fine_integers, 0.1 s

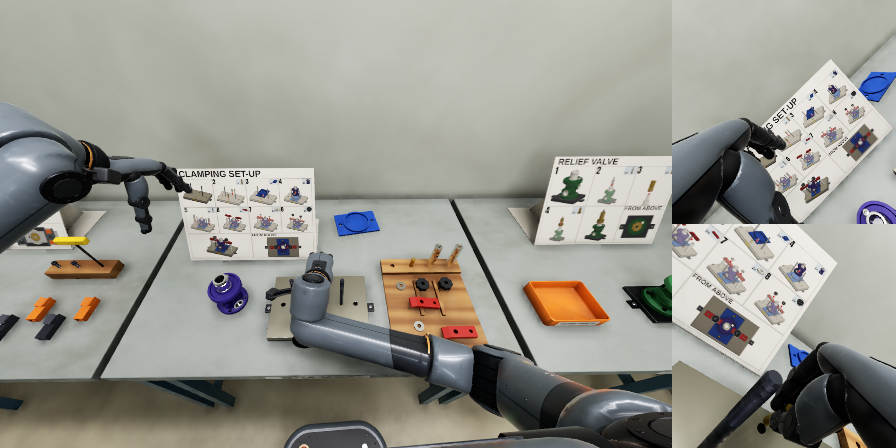R 502 23 74, 21 -3 -98, 96 -17 21, 1, tips 17 36 123, 24 51 124, 6 56 125, -13 42 57. L 521 317 345, 0 0 -100, -98 22 0, 96, tips 17 13 122, 29 -106 123, 6 -107 125, -18 -107 121. Base. Head -4 47. Camera 130 -5 686, 68 -4 -73, -6 -100 0
50237,2341,7408,22806,19158,2088,123,1673,3596,12308,2387,5126,12396,560,5613,12468,-1347,4210,5721,52136,31743,34464,-19622,24532,36,9600,1691,1273,12193,2907,-10605,12346,560,-10701,12457,-1799,-10698,12102,0,0,0,-639,8191

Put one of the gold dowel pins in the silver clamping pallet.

50066,2360,6898,22736,19072,2175,25,1757,4629,11976,2303,4711,12234,560,4831,12087,-1324,4132,5761,52147,31759,34551,-19620,24530,39,9600,1684,1264,12196,2906,-10599,12349,560,-10691,12459,-1799,-10702,12099,2,0,4,-652,8193
